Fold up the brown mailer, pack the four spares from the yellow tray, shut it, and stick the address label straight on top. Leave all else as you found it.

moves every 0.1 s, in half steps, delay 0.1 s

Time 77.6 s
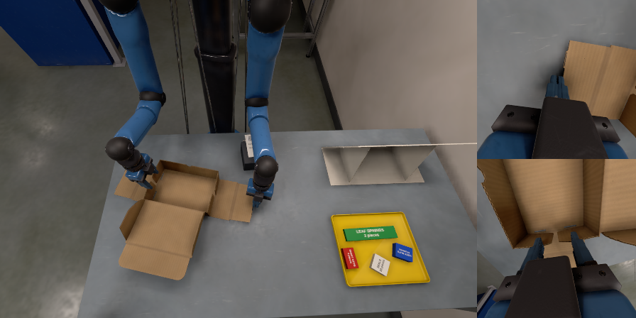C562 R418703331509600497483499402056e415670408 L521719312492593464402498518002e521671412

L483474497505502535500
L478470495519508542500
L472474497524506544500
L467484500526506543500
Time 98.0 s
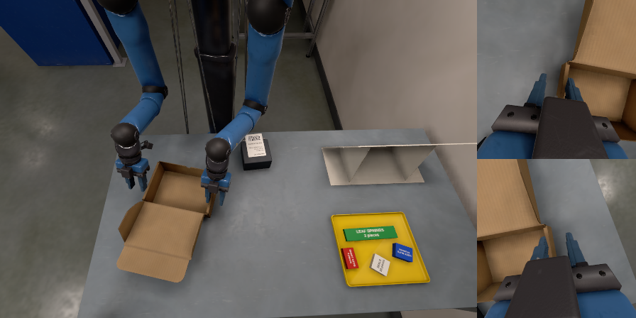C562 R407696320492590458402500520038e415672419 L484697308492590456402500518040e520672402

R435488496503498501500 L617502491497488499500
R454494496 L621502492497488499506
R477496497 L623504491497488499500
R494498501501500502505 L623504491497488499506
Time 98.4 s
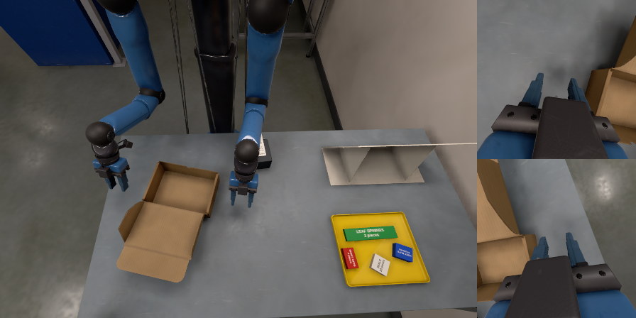C562 R392693319493591460402501519038e413671415 L509698306495589454401500510051e522672408

L621504492497488499500
R500500500 L619504491497488499506
L617504491497490499500
R500500500500500500497 L612504491497490497504
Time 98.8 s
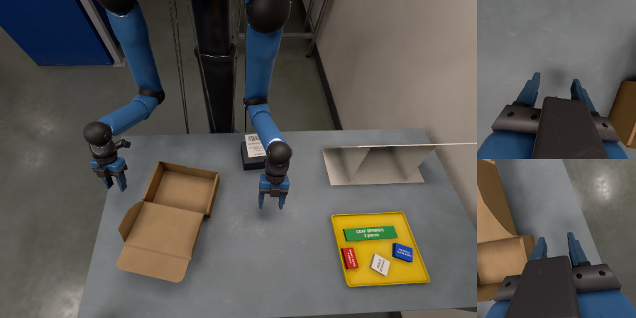C562 R391693319492591460402500519043e413671414 L539699304499588452400500501063e521672405

L600502492497490497500
L583500494497492499500
L561500494499494498500
L542500496499494498500
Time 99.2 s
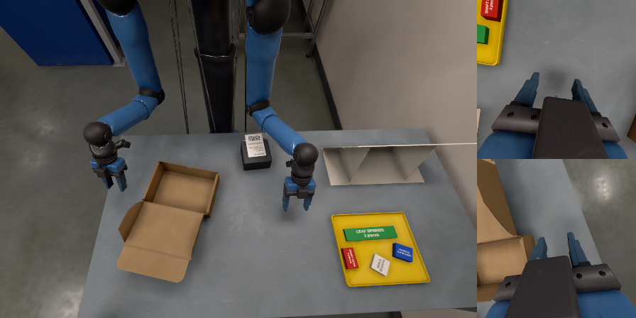C562 R391693319492591460402500519040e413671414 L558699303502587450400500496067e523672400

L523500498
L506498499500500500505
L500500500500500500500
L500500500
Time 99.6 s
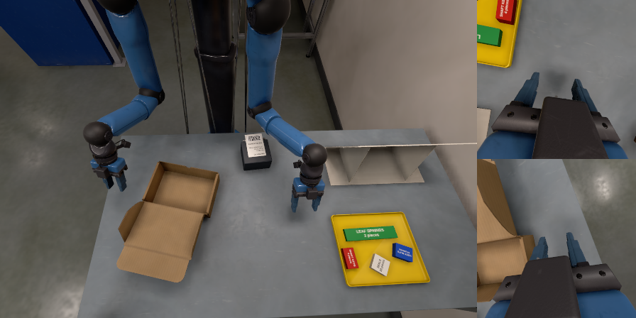C562 R391693319492591460402500519040e413671414 L564699302503587450400500494067e524671398

hold
R500500500 L500500500500500500497
hold
hold
L500498500500500500507
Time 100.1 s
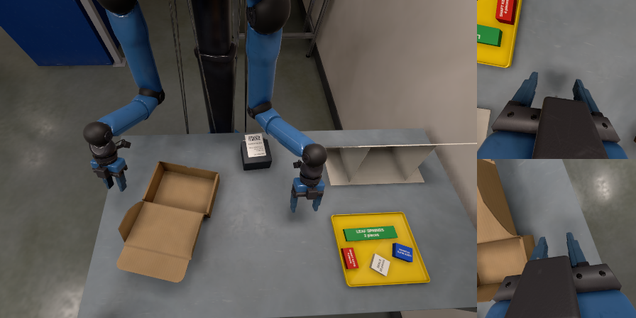C562 R391693319492591460402500519040e413671414 L564699302504587450400500493072e524671398

hold
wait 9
L499500503
L500498504
hold
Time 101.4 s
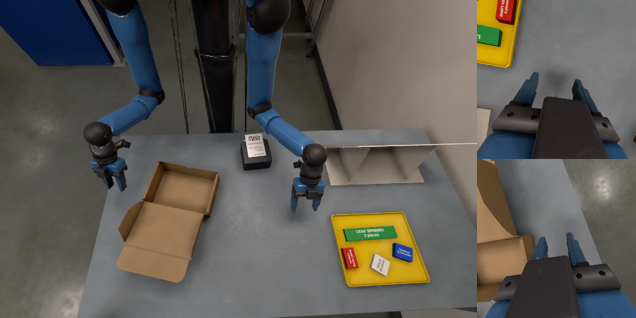C562 R391693319492591460402500519040e413671414 L564699302504587450400500493069e524671398

L501498502
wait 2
L500500500
B499502497
B496505489
